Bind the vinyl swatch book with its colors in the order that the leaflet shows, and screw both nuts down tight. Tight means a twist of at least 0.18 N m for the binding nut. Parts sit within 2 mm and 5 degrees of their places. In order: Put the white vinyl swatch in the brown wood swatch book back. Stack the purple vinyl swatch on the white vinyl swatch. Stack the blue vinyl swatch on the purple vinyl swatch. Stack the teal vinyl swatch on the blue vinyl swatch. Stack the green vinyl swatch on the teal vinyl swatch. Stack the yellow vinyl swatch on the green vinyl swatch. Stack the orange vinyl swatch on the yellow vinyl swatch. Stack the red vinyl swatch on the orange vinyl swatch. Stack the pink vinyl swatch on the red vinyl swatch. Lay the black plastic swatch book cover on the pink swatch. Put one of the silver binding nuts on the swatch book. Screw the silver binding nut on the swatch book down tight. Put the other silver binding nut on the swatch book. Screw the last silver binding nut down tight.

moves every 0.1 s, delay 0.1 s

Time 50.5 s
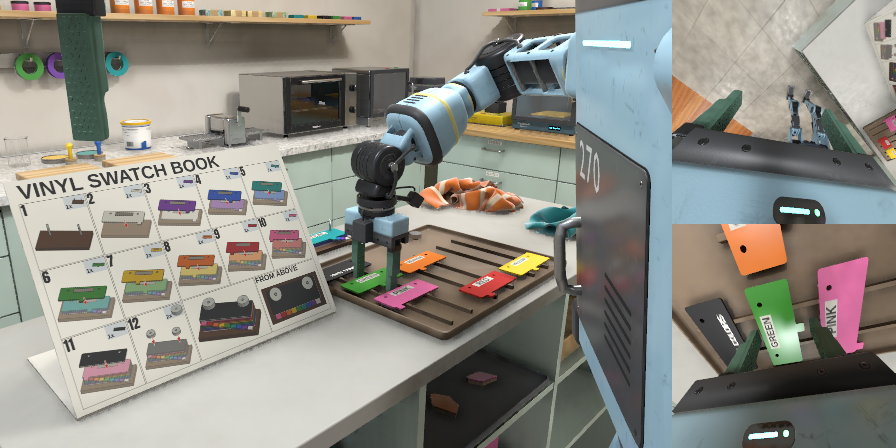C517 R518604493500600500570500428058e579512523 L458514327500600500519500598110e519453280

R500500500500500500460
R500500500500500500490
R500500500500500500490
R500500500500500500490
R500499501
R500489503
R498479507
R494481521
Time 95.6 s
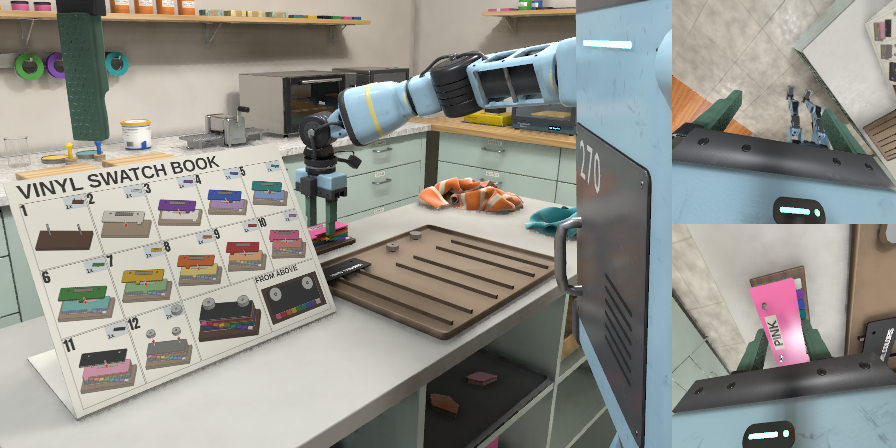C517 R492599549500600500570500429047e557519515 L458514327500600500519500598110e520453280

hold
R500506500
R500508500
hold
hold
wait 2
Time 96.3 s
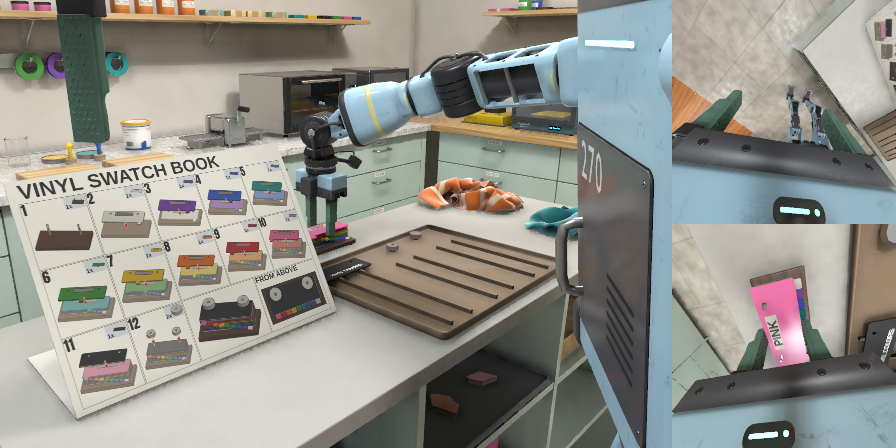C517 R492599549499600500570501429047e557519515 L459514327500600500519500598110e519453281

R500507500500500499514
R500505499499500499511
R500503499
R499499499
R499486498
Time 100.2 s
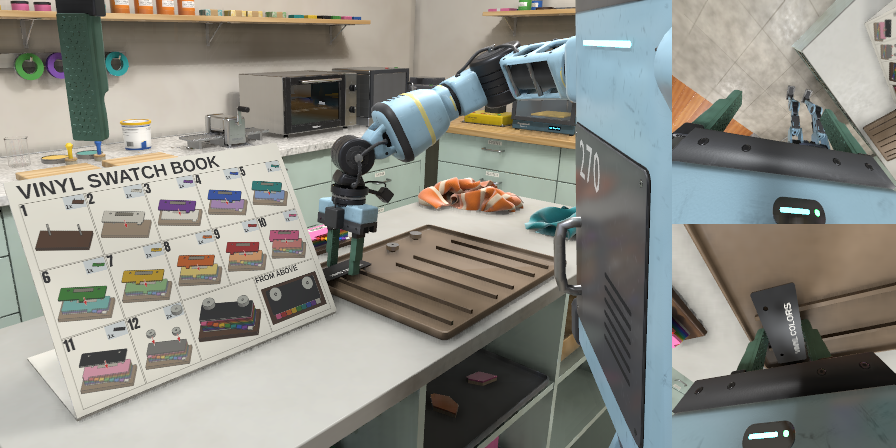C517 R503604508492599492571500429047e576515522 L458514327500600500519500598110e520453280

R500483498
R498474505e505489502
R496470516
R492474529
R489484540
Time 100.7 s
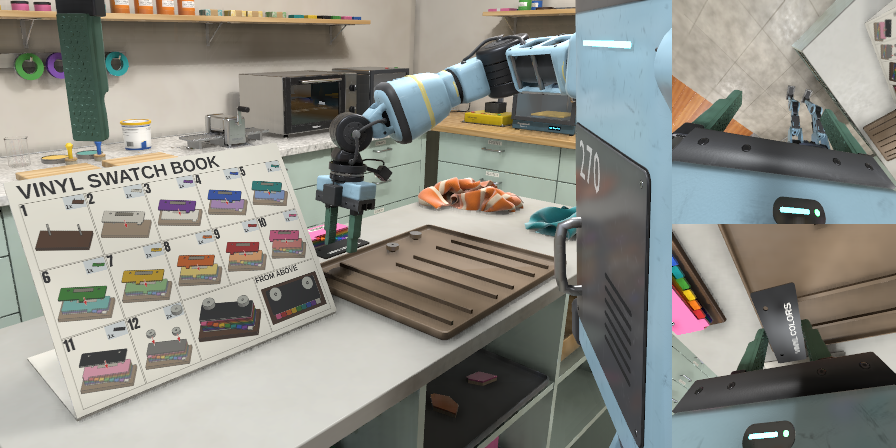C517 R501592515492599492571500429047e578511523 L458514327499600500519500598110e520453280

R488493547
R488498550
R489499548500501500500
R489499543
R491500536
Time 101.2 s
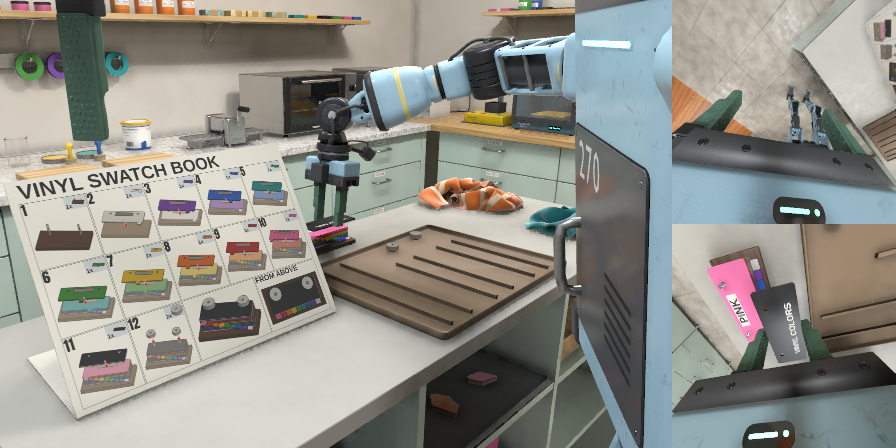C517 R495590540492599491570499429047e569513521 L458514327499600500519500598110e520453280

R492503529
R494506520
R497509510
R499508503
R500504501
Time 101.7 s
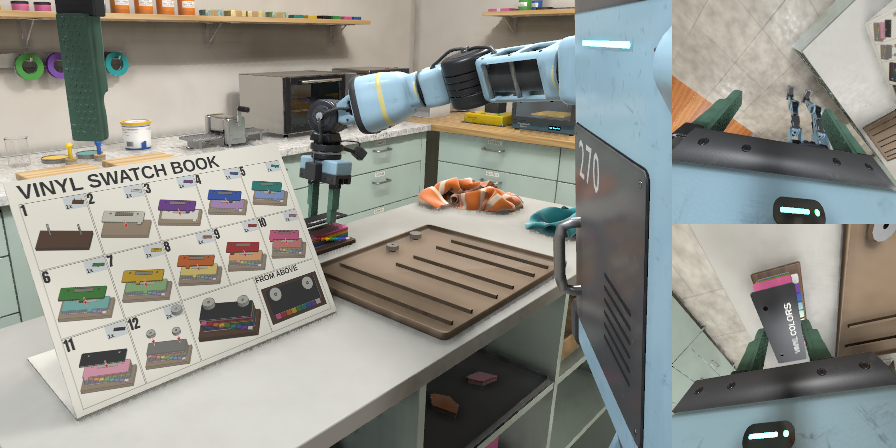C517 R493593550492599492570500429047e561516517 L458514327500600500519500598110e520453280

hold
hold
R501502502499500498500
R501504503497501497500
R500505501497500498500
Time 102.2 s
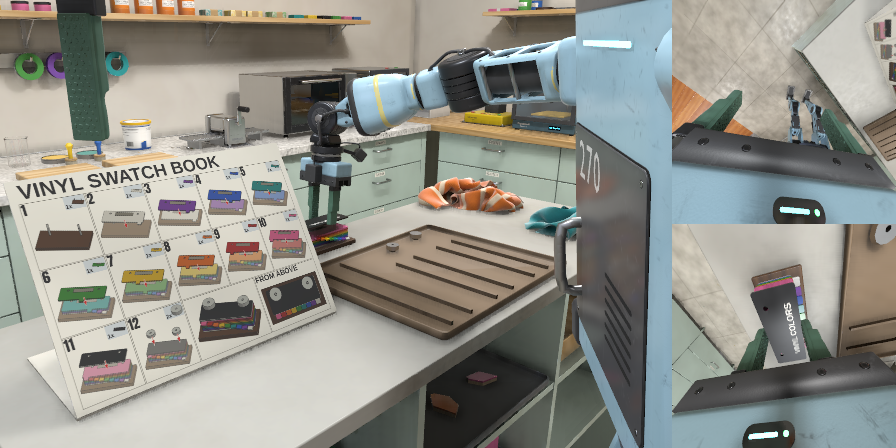C517 R493594550494599490570497428047e558518516 L458514327499600500519500598110e520453280

R500504501
R500503500
R501503499
hold
hold
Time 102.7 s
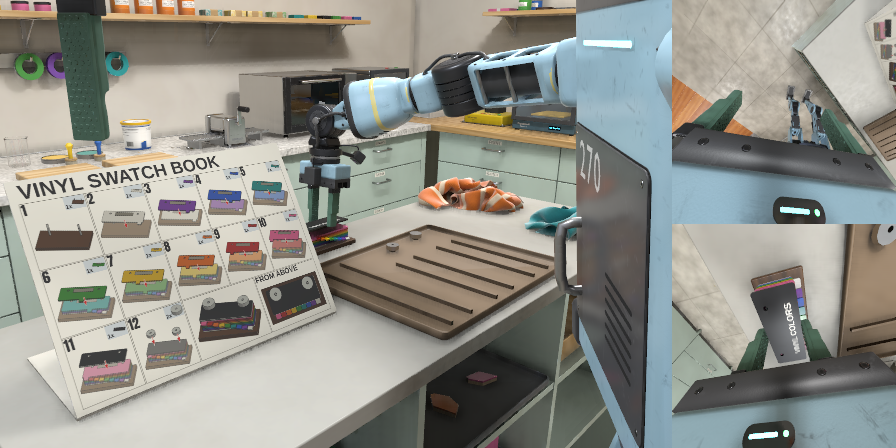C517 R493595550495599489570496429047e557519515 L458514327500600500519500598110e520453280

hold
hold
hold
R501502499
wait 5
R501503499499501500500
R501505498
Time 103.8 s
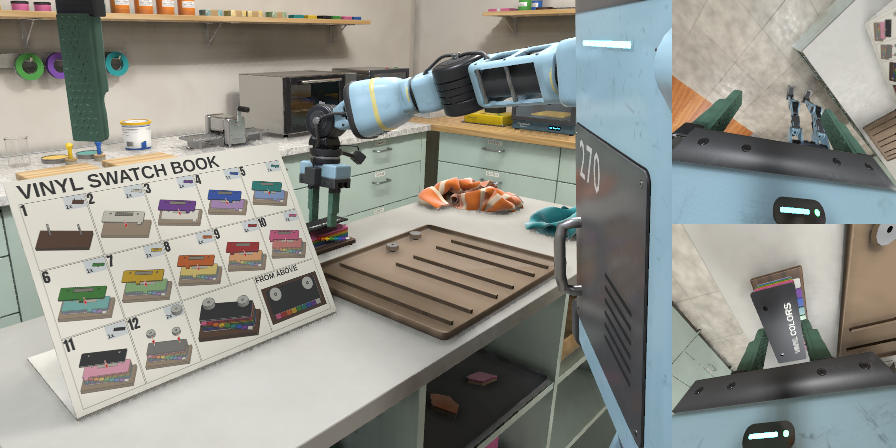C517 R493595550495599489570496429047e558518515 L458514327500600500519500598110e520453280

R501507498
R501510498
R501512498
R501513498
R502513498
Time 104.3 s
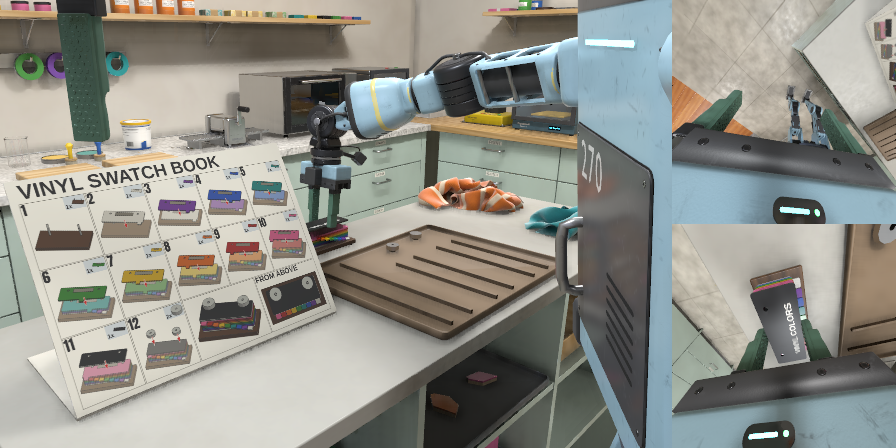C517 R493596550493599489569497428047e557519515 L459514327500600500519500598110e520453281

R502512498
hold
hold
hold
R501506500499500499515
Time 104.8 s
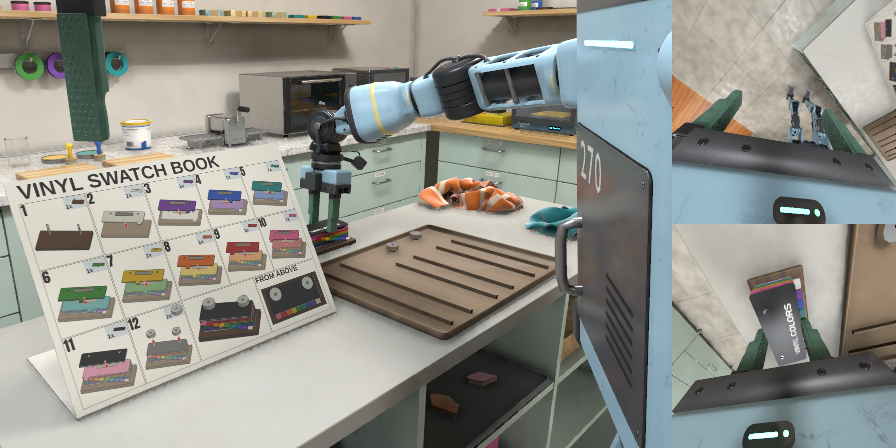C517 R493598550494599489569497428047e558520515 L459514327499600500519500598110e520453280

R501506500500500499507
hold
R501506500499500499500
hold
hold
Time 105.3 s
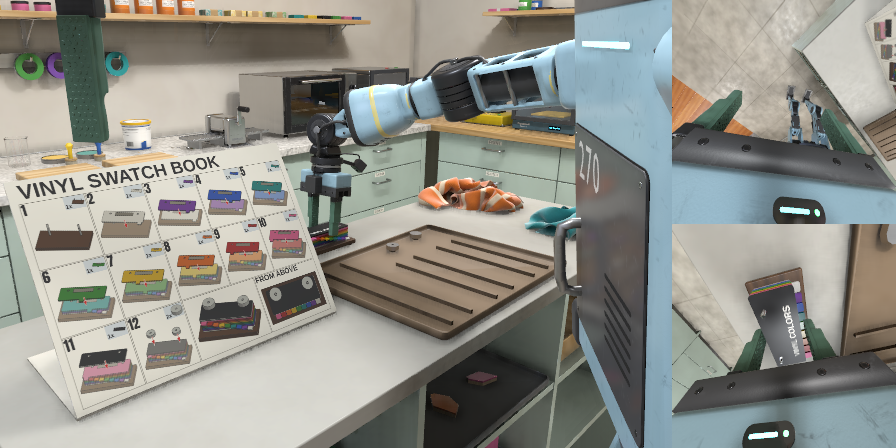C517 R493599550494599489569496428054e557520515 L458514327499600500519500598110e520453280

R501497499
R502489499
R504481499500501500500
R508482497500505499500
R511490496500510499500e518487509
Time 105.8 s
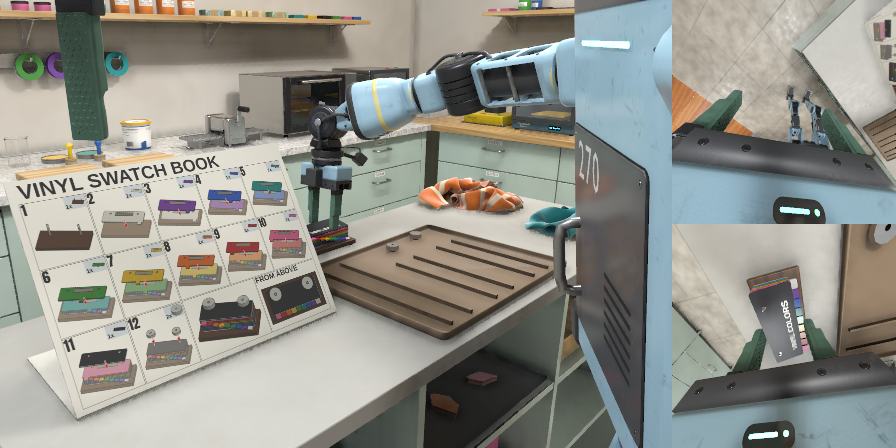C517 R494593549494599489568496427054e562516518 L458514327499600500519500598110e520453280

R511496497501515499500e517490507
R510499497501517499500
R509501497500518499500
R512504496500518498500
R513503495501518499500
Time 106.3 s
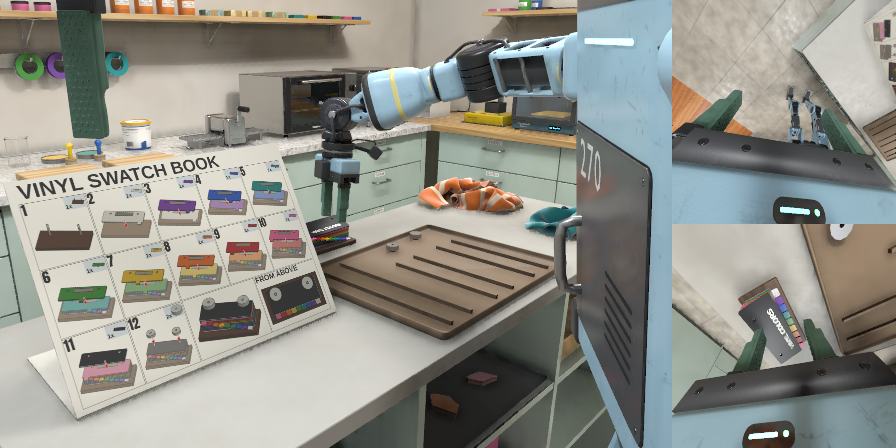C517 R500592547494599492543495410054e571513521 L458514327500600500519500598110e520453281

R514502495501518499500
R514502495501518499500
R514502495501518499500
R514502495501518499500
R514502495501518498500
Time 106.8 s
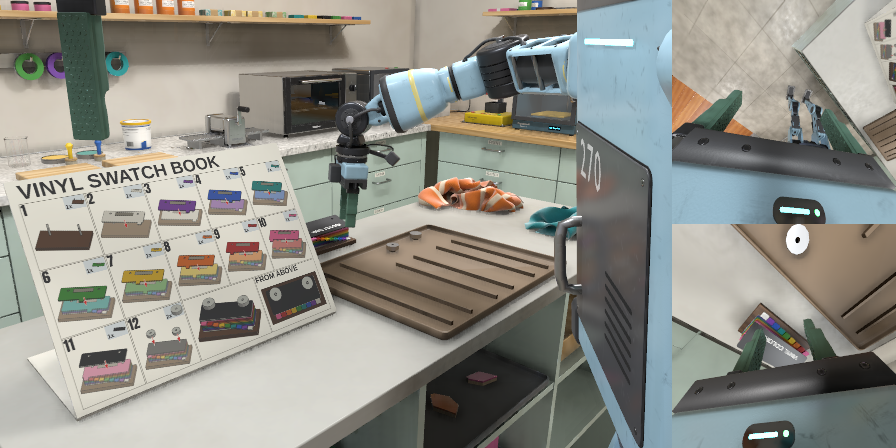C517 R508593545493600497510497401054e581511524 L458514327499600500519500598110e520453281

R515501495500518498500
R516501496500518499500
R516502496500518499500
R516502496499517498500
R516502495499517498500
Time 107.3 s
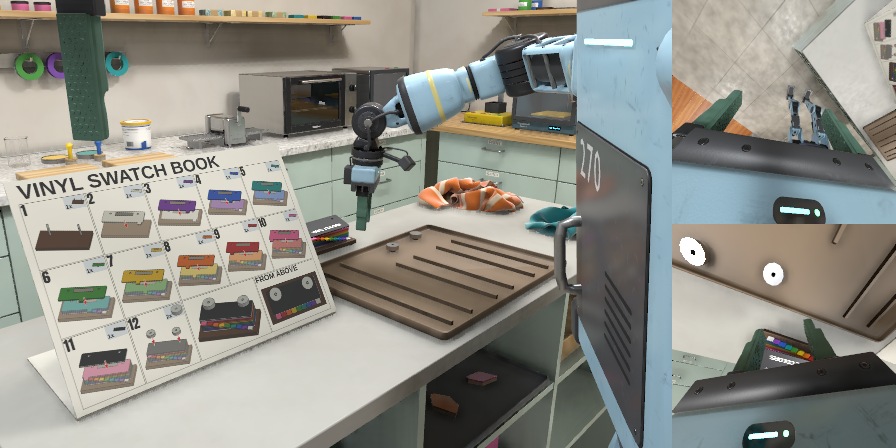C517 R516593542495600499476498403054e590511524 L458514327499600500519500598110e520453281

R515502494500518498500
R515501494500518498500
R514501495500518498500
R512502496500518499500
R510502496500517499500
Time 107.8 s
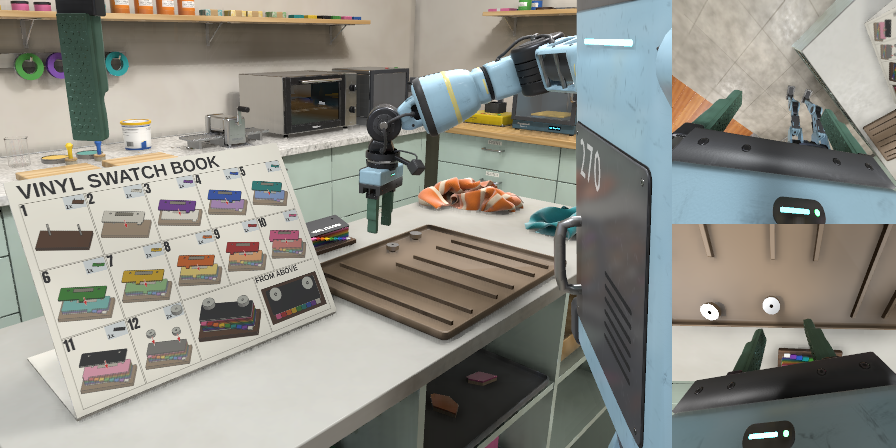C517 R524594539498600500444499417054e596511525 L458514327499600500519500598110e520453281

R508501497500516498500
R507502498500514499500
R510505497499509499500
R512509496499505499500
R508511498
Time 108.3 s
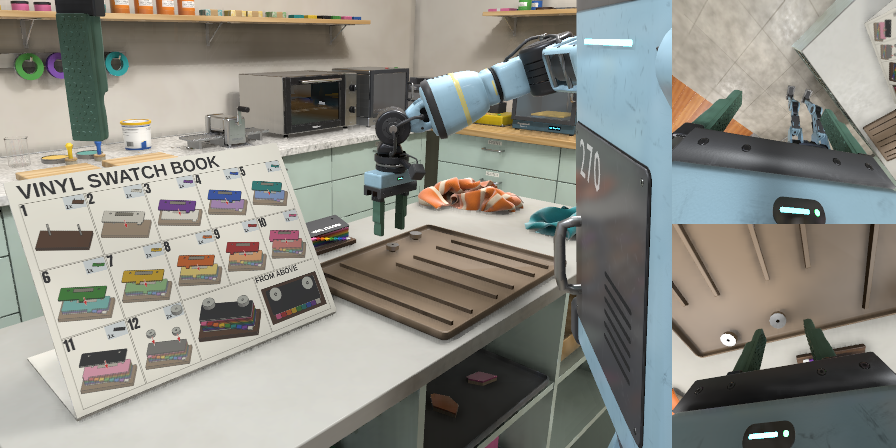C517 R530596537500600500426500433054e600511525 L458514327500600500519500598110e520453281

R503512500
R500508500
hold
hold
hold
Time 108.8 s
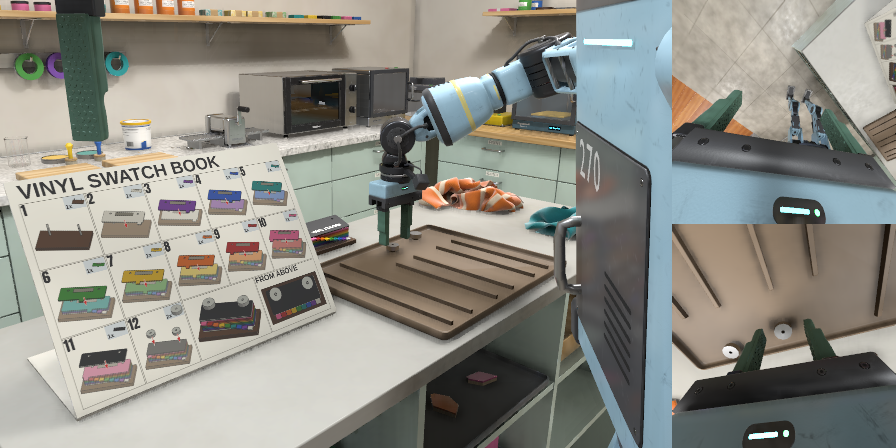C517 R531600537501600500425500434054e599511525 L458514327500600500519500598110e520453281

R500488501500500500508
R498477502
R493479503501496500500
R488486503502490499500
R488492503503486499500
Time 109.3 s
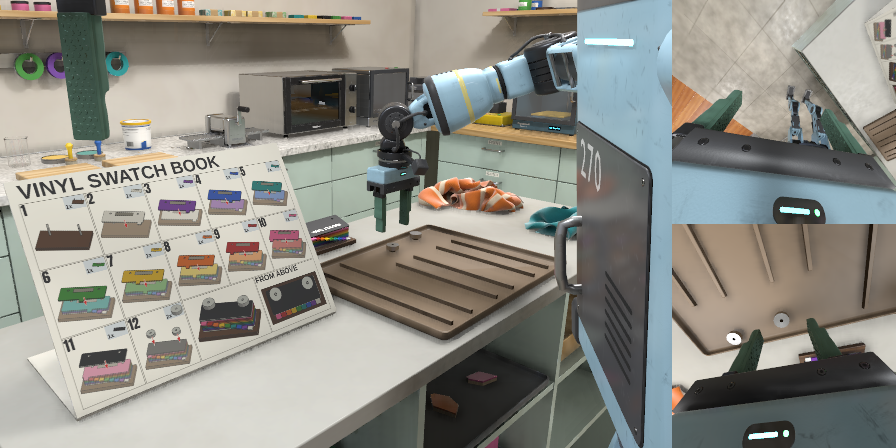C517 R528592538501600501430501429062e599510525 L458514327499600500519500598110e520453281

R490496504503483499500
R490498504503482498500
R489499503504482498500
R487499503504482498500e487497500
R487499504503483498500e486496500
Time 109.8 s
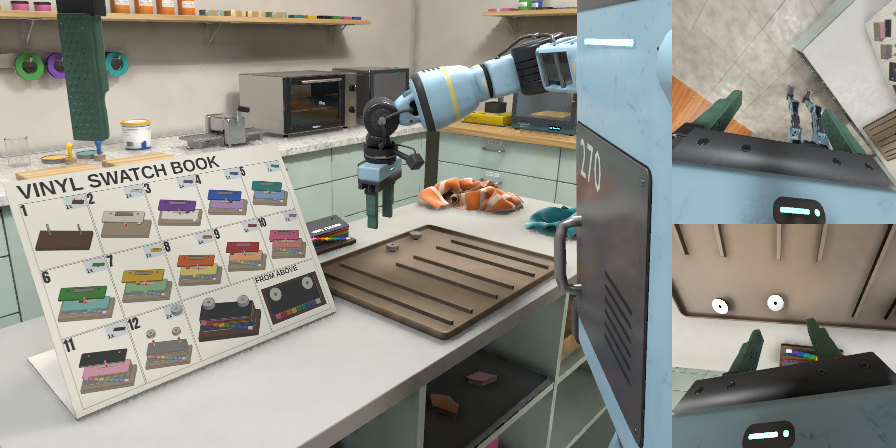C517 R522590540503600508458509410062e593510525 L458514327499600500519500598110e520453281

R486498504503483499500
R487499504504482499500
R487499504504482499500
R487499505503482498500
R486499504503482499500
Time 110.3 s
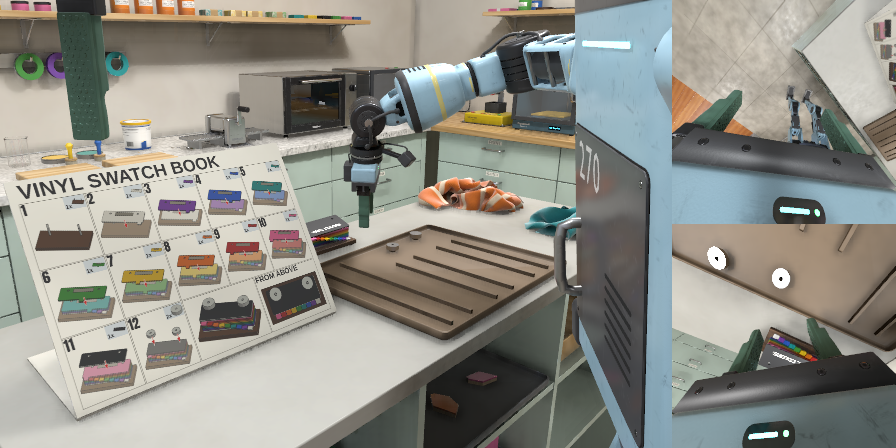C517 R515590543501599515491515402062e586510524 L458514327499600500519500598110e520453280

R486500504504483501500
R485499505504483501500
R485498506503482501500
R485498505503482502500
R486499504504482502500
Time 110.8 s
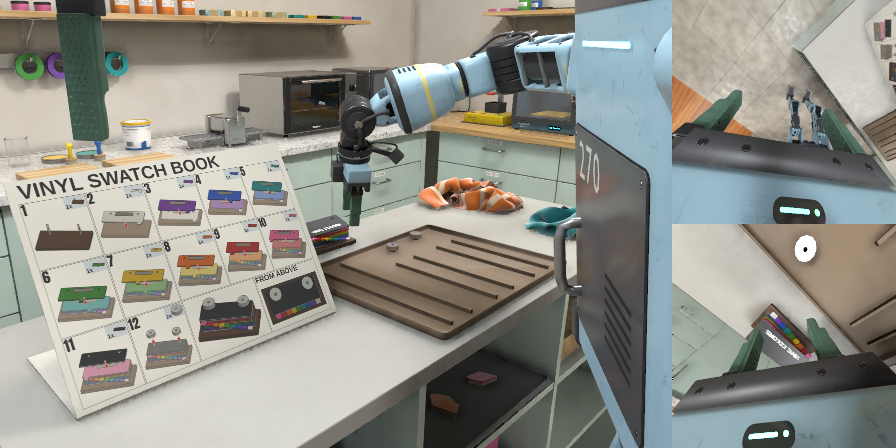C517 R507589545493598521524522405062e583510524 L458514327500600500519500598110e520453280

R486499504504482502500
R486499503504482501500
R488499503503483501500
R490499503503483502500
R492499503503484502500
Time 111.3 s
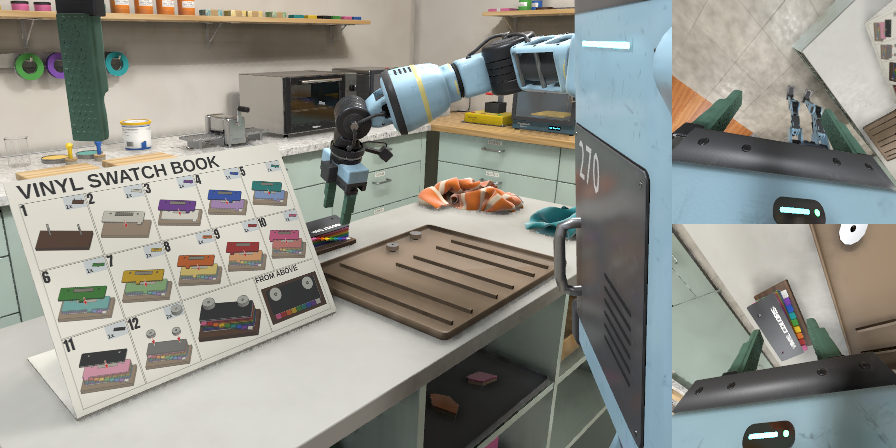C517 R500588547483596523553529420062e581510524 L458514327500600500519500598110e520453280

R492499502503486501500
R491501502502490501500
R491503501501493501500e492498499
R493507501
R495509502501499500500
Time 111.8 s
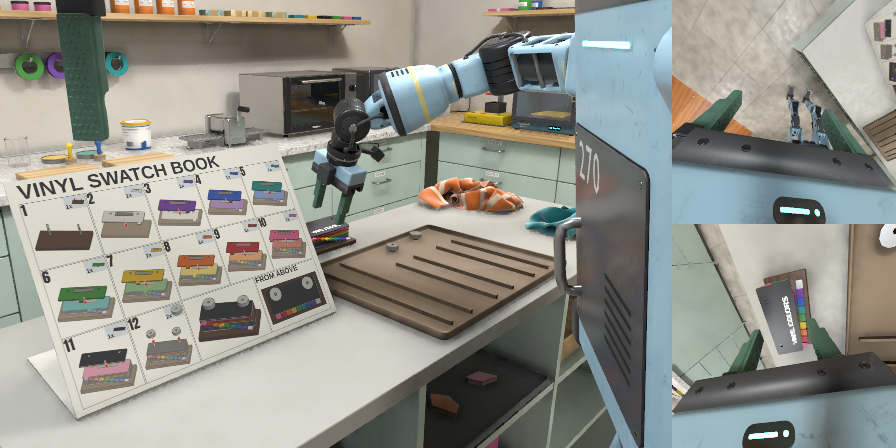C517 R495590548477595523566532432062e579510523 L458514327499600500519500598110e520453280

R499507501
hold
hold
R500500500
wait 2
R498505501500500500496
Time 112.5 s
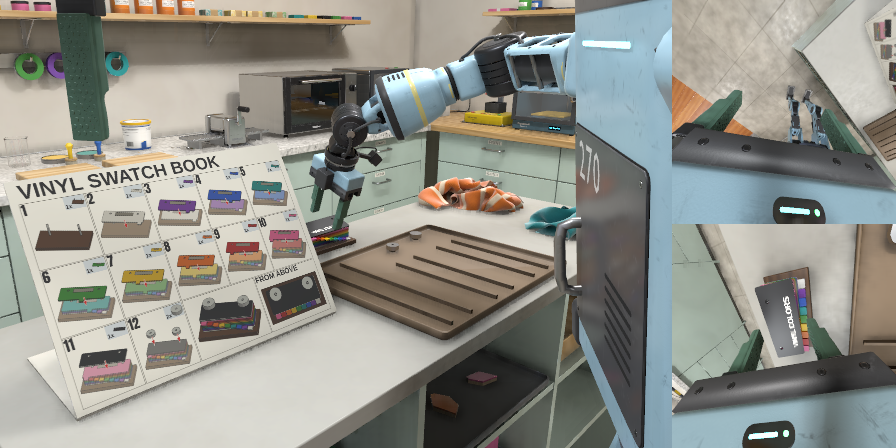C517 R495591548478595524566533432062e578511523 L458514327500600500519500598110e520453280

R496509502
R496510502
R498508501
R499505500
R499503501
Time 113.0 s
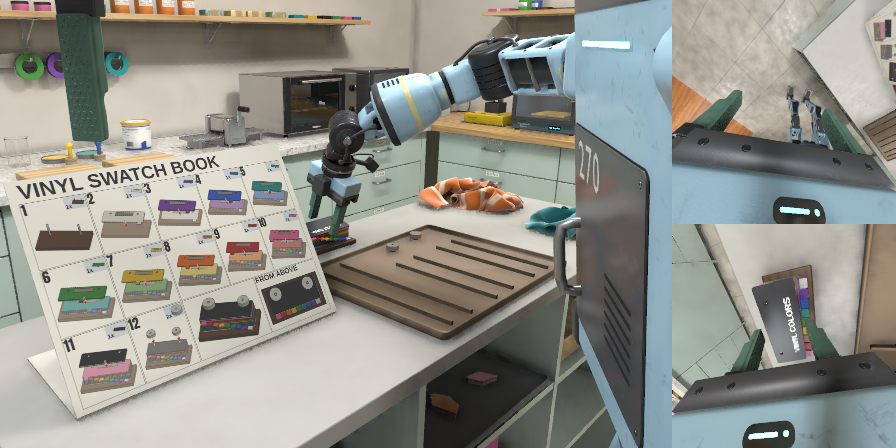C517 R493596549478595524566532432058e575512522 L458514327500600500519500598110e520453280

hold
hold
hold
R500500500500500500460
R500500500500500500460
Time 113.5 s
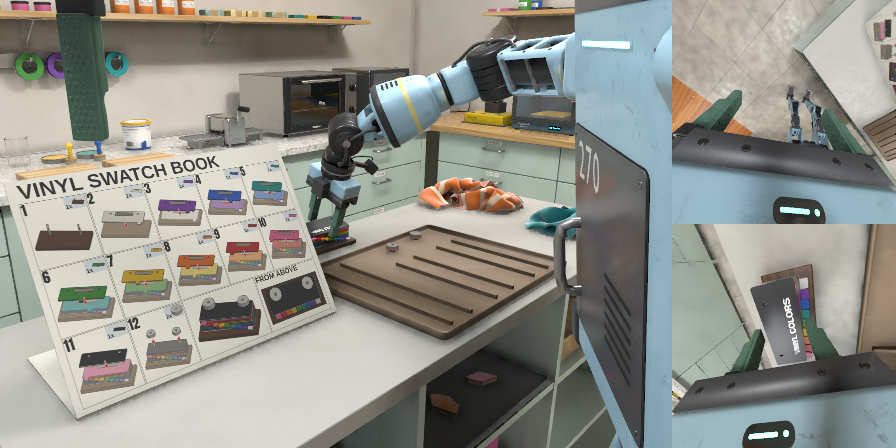C517 R493596549478595524566533432049e574512522 L458514327500600500519500598110e520453280

R500500500500500500460
R500500500500500500490
R500500500500500500490
R500500500500500500490
R500500500499500499500
R500499500498500498500
R500497501496500497500
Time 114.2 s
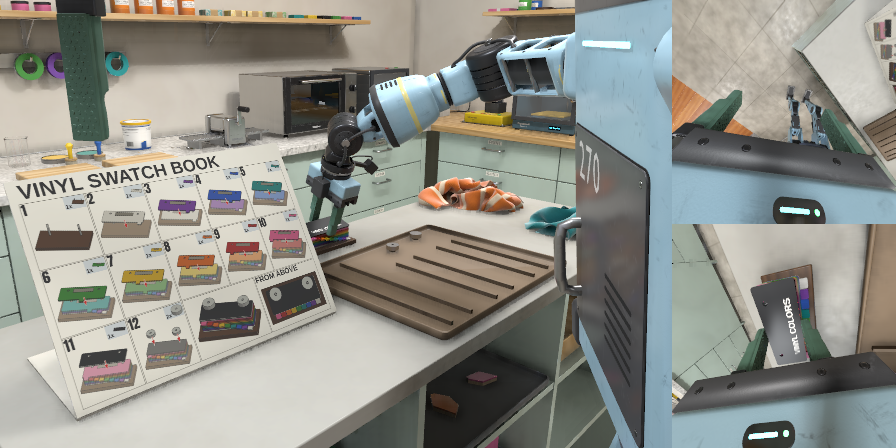C517 R493596549479595522566530432047e573512522 L458514327500600500519500598110e520453280

R500496501494500494500
R500495500492500492500
R499495500491500492500
R498496500491500492500
R499498500492500491500
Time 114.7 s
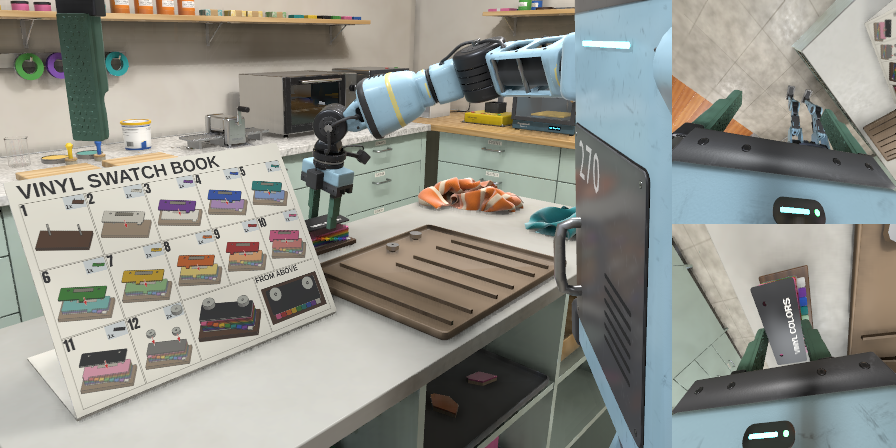C517 R493594549492599508569511428047e565513519 L458514327499600500519500598110e520453280

R499499499494500493500
R500500499496500496500
R500500500497500497500
hold
R500500500
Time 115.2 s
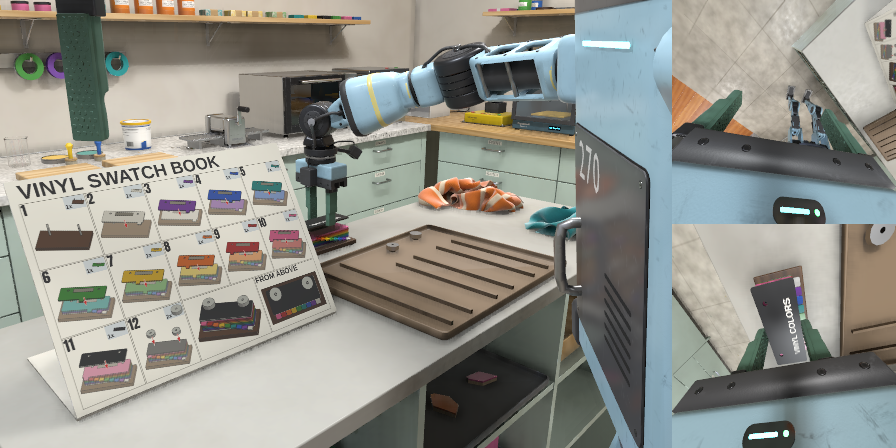C517 R492593549500600500569499428047e558515516 L458514327499600500519500598110e520453280

hold
hold
hold
R500501500500501500500
R500503500
R500505500
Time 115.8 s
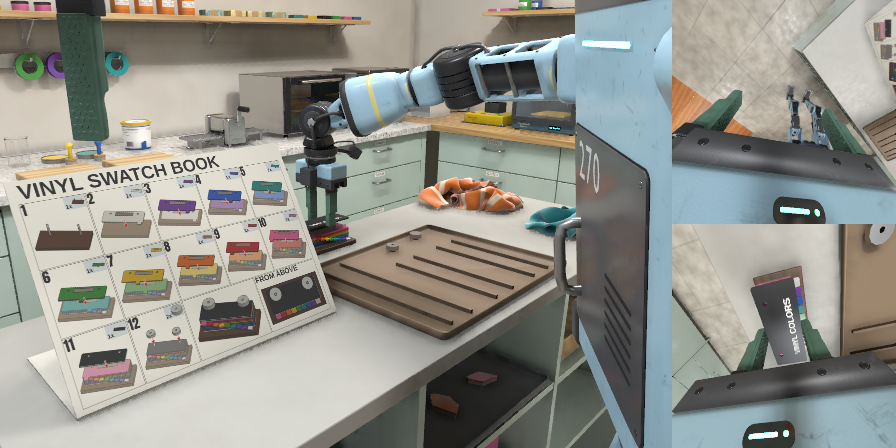C517 R493594549501600500569499427047e558515516 L458514327500600500519500598110e520453280

R499505500
R500505500
R500506500
R501506500
R500505500
